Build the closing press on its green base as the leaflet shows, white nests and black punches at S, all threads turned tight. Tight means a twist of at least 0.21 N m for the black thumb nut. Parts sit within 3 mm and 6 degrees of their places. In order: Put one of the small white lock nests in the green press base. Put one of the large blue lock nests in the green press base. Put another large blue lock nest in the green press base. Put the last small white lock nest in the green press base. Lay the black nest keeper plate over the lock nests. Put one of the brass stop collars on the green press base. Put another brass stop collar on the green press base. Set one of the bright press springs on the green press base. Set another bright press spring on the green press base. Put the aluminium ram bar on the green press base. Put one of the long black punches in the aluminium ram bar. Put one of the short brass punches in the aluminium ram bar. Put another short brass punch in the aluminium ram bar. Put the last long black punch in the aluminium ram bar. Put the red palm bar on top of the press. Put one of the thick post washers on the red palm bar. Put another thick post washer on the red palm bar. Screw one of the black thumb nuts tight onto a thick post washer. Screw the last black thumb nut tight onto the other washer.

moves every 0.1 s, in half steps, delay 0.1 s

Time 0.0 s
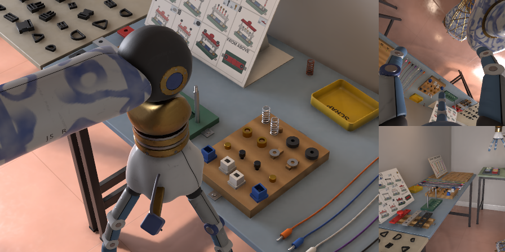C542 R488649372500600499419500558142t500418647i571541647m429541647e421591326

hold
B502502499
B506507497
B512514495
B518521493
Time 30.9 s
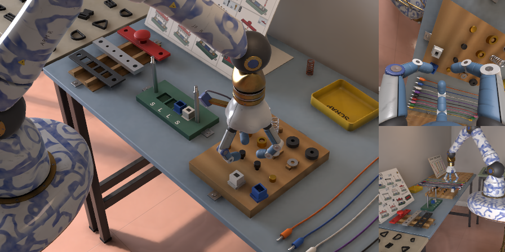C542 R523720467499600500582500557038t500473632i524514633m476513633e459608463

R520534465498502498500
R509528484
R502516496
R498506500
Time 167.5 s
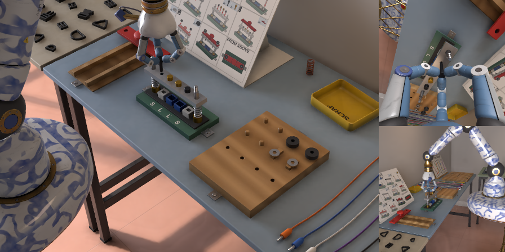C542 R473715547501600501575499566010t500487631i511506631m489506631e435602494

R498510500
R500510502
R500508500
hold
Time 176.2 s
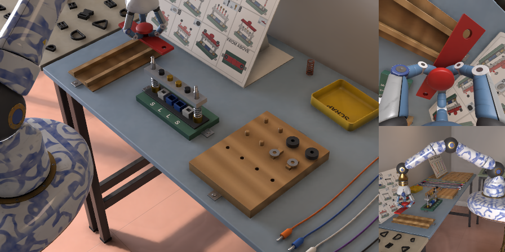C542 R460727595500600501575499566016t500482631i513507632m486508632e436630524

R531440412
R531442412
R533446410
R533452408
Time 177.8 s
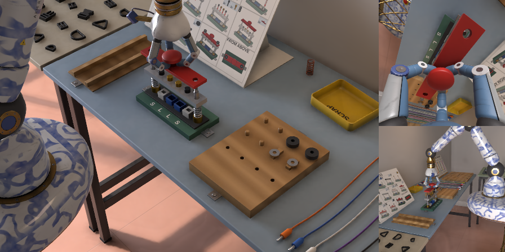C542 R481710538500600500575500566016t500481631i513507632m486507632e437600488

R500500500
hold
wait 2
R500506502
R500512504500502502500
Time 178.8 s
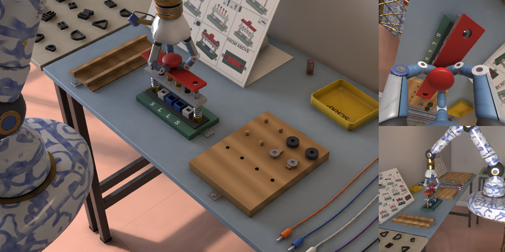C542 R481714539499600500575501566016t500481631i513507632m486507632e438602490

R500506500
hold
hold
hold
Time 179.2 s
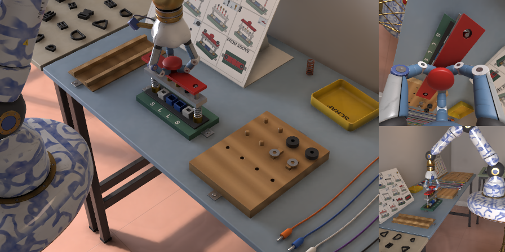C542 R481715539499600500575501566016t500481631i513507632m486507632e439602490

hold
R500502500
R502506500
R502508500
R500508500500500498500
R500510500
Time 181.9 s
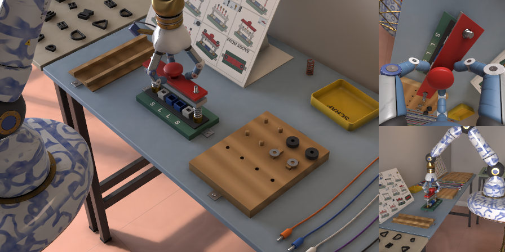C542 R481719539500600500575500566050t500467634i529517634m471517634e440603492

R500482500
R502462498t500503498i498499499m503499499
R508446492t500505499i496498499m505497499
R519444481t500504499
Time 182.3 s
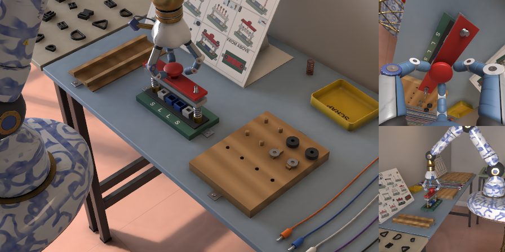C542 R481714538500600500575500566047t500469633i528516633m472516633e439602491

R540460462i496498500m504498500
R561480445i496497500m504498500
R576498436
R582508428t500502499i499499499m501499499
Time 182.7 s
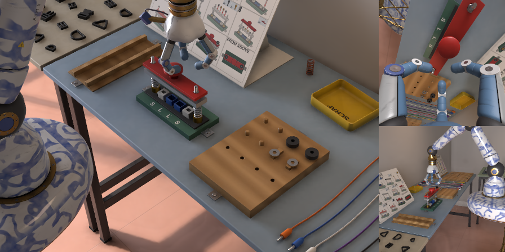C542 R491707530500600500575500566038t500472633i523513633m477513633e438600485

R584516426t500506498i496498497m504498497
R582522426t500502500i499500500m501500500
R580530430t500501500i497498499m503498499
R580538432t500504498i493496497m507496497
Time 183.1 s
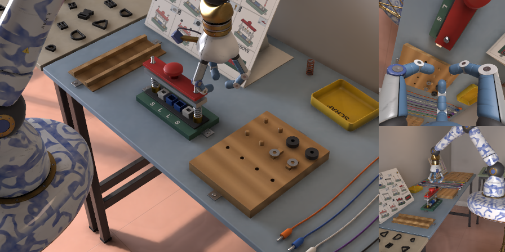C542 R511712513499600500575500566032t500475632i520512632m480512632e450605481

R578542432500498498500t500501501i501500501m499500501
R578542432t500500501
R578540432
R574542436
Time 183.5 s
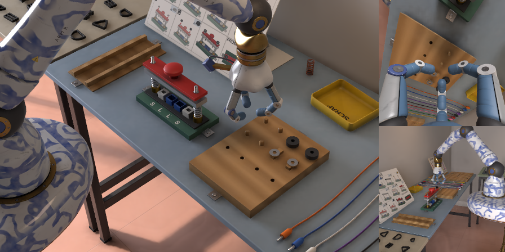C542 R525719500499600500575500567030t500476632i520511632m480511632e460611478

R557544449i501501500
R540544464
R521536481
R508526492
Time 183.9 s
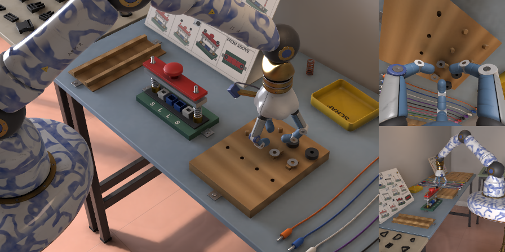C542 R537729490500600501575500566032t500476633i521512633m479512633e471622474

R500512500
hold
hold
hold
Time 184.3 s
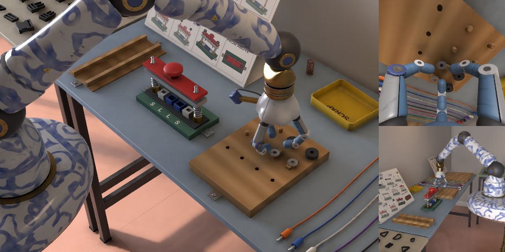C542 R537731490500600500575500566032t500476633i521512633m479512633e471622474

hold
hold
R500500500
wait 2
R500508500498486500500
R500516500498474500500
R500524500500476500500
R498526500500482500500
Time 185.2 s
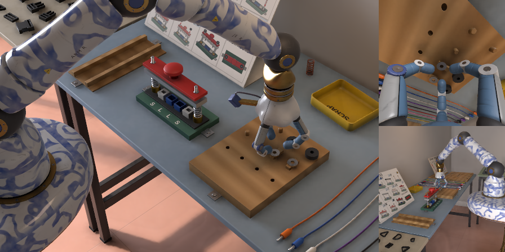C542 R537733490500600500568500573032t500476633i521512633m479512633e472623474

R500524500500490500500
R500518500
R500510498
hold
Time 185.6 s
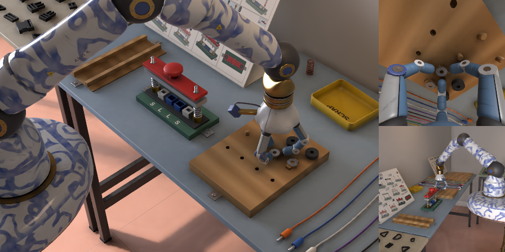C542 R537738490500600500562500579032t500476633i521512633m479512633e474626473

R500500500
Rt500503500i498499500m503499500
Rt500505500i496498500m505498500
Rt500505500i496498500m505497500
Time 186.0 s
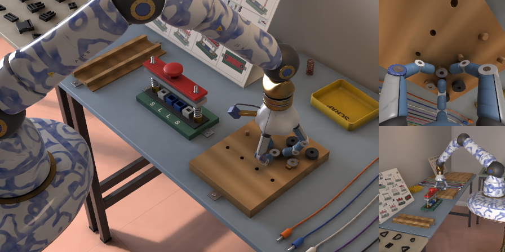C542 R537738490500600500562500579028t500478633i520511633m481511633e474626473

Rt500504500i496498500m504497500
Rt500503500i496497500m504498500
Rt500503500i496497500
Rt500499499i499499499m502499498
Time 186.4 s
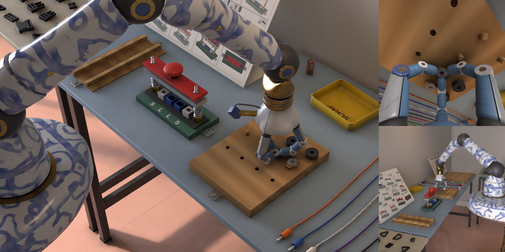C542 R537738490500600500562500579019t500483633i515509633m485509633e474626473

Rt500501498i497499497m504498496
Rt500502498i496498497m506497496
hold
Ri497499499m504498499
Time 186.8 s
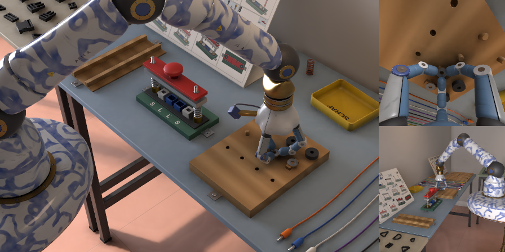C542 R537738490500600500562500579017t500482632i514508631m487508632e474626473

Ri496498498m504497498
Rt500503498m505497497
R500498500
R498482500
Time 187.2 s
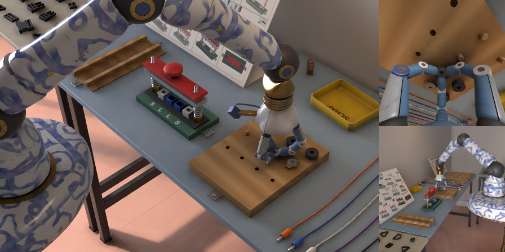C542 R537738490500600500562500579017t500482632i514508632m487507632e474626473

R494464506
R475448519500502500500t500503499
R456442536500506500500
R437440549500508502500
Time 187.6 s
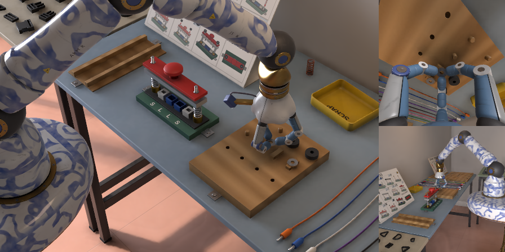C542 R532728494501600500563500577017t500482632i514508632m487507632e468618474

R427442556500510502500t500504498i494497497m507497496
R423444560500510502500t500505497i493496496m507496495
R421444562500510502500m508496495
R421444562500510502500
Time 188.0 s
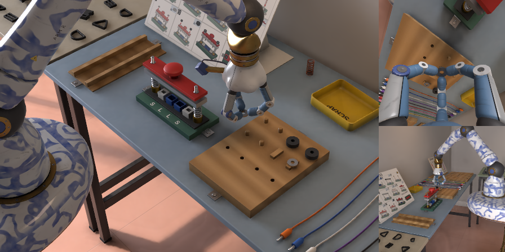C542 R518718505501600500568500573016t500483632i514508632m487507632e458610478

R421448562500508502500
R421456562500508502500
R427466558500508502500
R441486545500508502500
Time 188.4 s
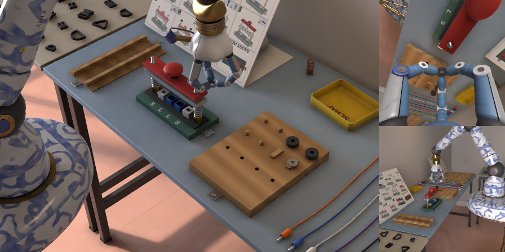C542 R500707519500600500573500568016t500483632i514508632m487507632e442600481

R460506532
R479518517t500503498i496498497m505498497
R494520506
R500514500
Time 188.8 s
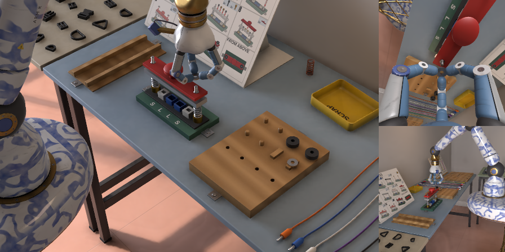C542 R494710523500600499575500567016t500483632i514508632m487507632e441600483

hold
hold
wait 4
R500502500
R500506500
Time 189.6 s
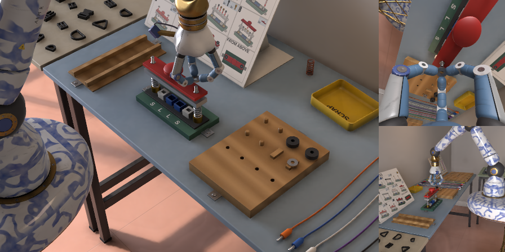C542 R494710523500600500575500567016t500483632i514508632m487507632e441600483

R500510500
R500510500
R500510500
R500512500
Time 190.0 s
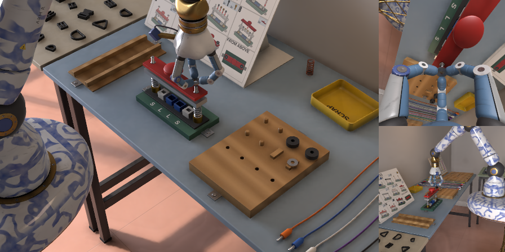C542 R494713523500600500575500567016t500483632i514508632m487507632e442601484

R502512500
R500512500
R500510500
R500510500
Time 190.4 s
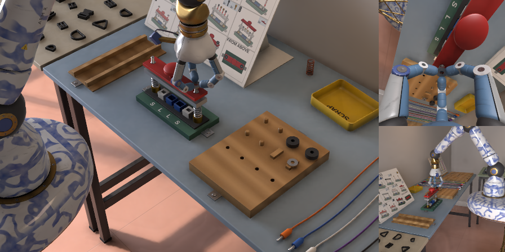C542 R494715523500600500575501567016t500483632i514508632m487507632e443602484

R500510500
R500510500
R500510500
R500510500
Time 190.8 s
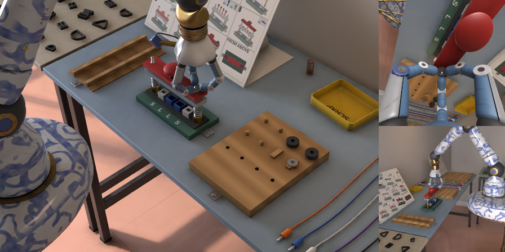C542 R494717523500600500575500567016t500483632i514508632m487507632e444603485

R500508500
R500504500
hold
hold
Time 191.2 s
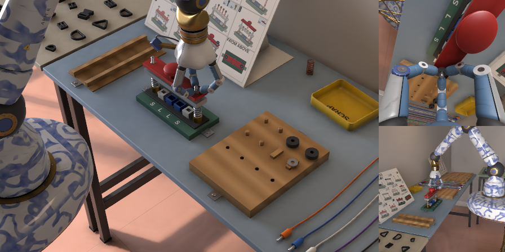C542 R494719523500600500575500567016t500483632i514508632m487507632e445603486

Ri497498498m504498497
Rt500501499i499499499m501499499
Rt500499500i501500500m499500500
Rt500498500i501501500m499501500
Rt500497500i502501500m498501500
Rt500496500i504503500m495503500
Rt500496500i504503500m494503500
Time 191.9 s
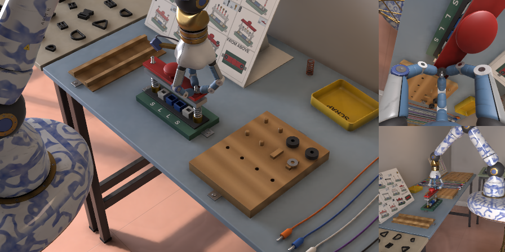C542 R494719523500600500575500567020t500480632i516509632m486508632e445603486

Ri504502501m495503501
hold
hold
Ri501501500
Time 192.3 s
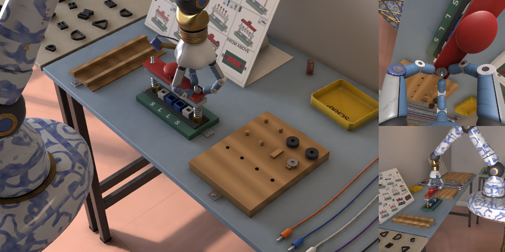C542 R494719523500600500575500567030t500477632i520511632m480511633e445603486

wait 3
R500482500
R500462500
R500446500
R502444498t500499500i501500500m499501500
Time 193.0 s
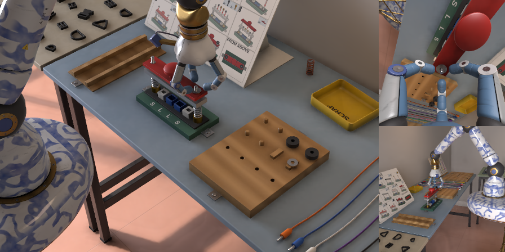C542 R494715523500600500575500567030t500477632i520512632m480511633e443602484

R513464489
R527490477500498500500
R550510461500496500500
R569520444500494500500
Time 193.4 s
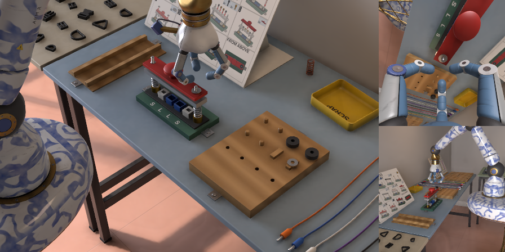C542 R498708520500600500574500567032t500476632i521512632m479512633e443601481

R580526434500492500500
R584530432500492500500
R584532432500492498500
R584534432500492498500e562538473
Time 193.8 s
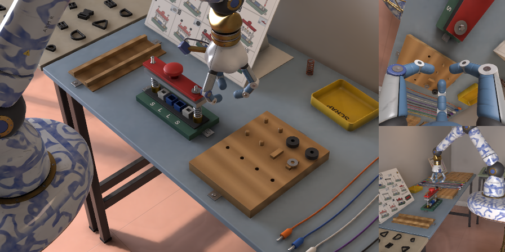C542 R513712508499600500571501571032t500476632i521512632m479512633e452605479

R584534432500492498500
R584534432500492498500
R584534434500490498500
R580534436498492498500
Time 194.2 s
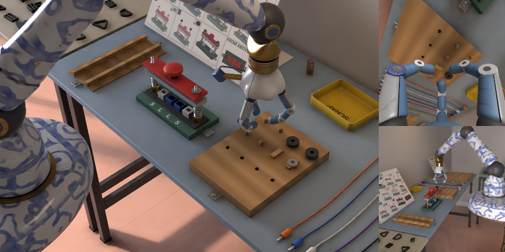C542 R531720494499600500566500575032t500476632i521512632m479512633e465614473

R563538449498494498500
R544540466500496498500
R523534483
R508526492
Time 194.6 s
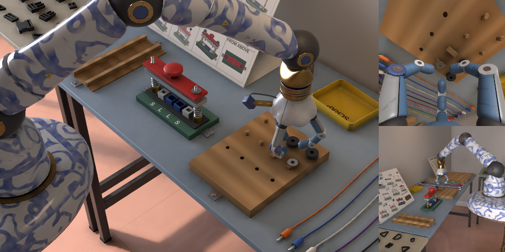C542 R544728483499600500562501578032t500476632i521512632m479512633e475626469

hold
hold
R500500502
hold
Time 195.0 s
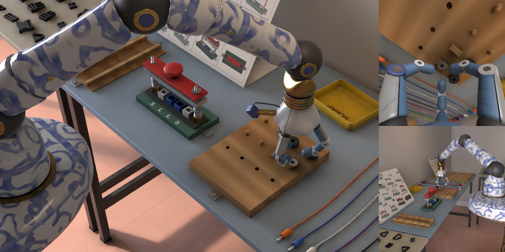C542 R546731482500600500562500578032t500476632i521512632m479512633e476628468

R500500500
hold
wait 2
R500508500
R502518500
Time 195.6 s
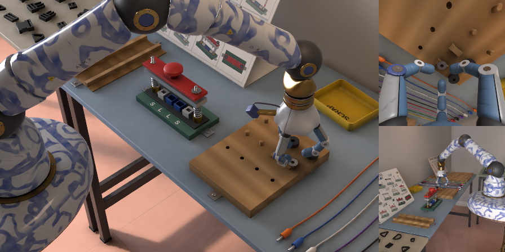C542 R546731483500600500562500578032t500476632i521512632m479512633e476628468

R502526500
R500528500
R500522500
R500514500
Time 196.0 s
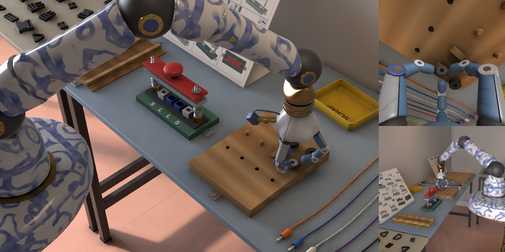C542 R546737483500600500562500578032t500476632i521512632m479512633e478630469

hold
R500502500
Rt500503500i498499500m502498500
Rt500505500i496498500m504497500
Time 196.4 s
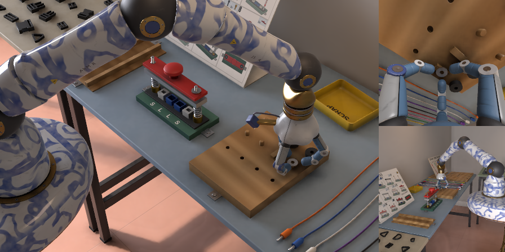C542 R546738483500600500562500578032t500476632i521512632m479512633e478631469

Rm504497500
Rt500504501i496498500m505498500
Ri496498500m505498500
Rt500503500i496498500
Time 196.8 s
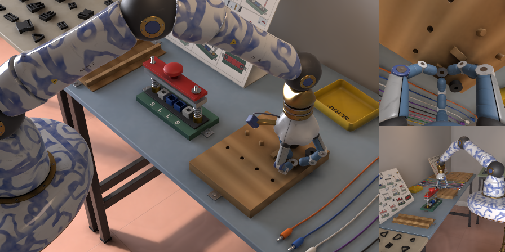C542 R546738483500600500562500578020t500482633i517509632m485509633e478631469

Rt500500499i499499499m502499499
Rt500503498i496498498m504497497
Rt500499500i499500500m501499500
Rt500502499i496498498m504498498
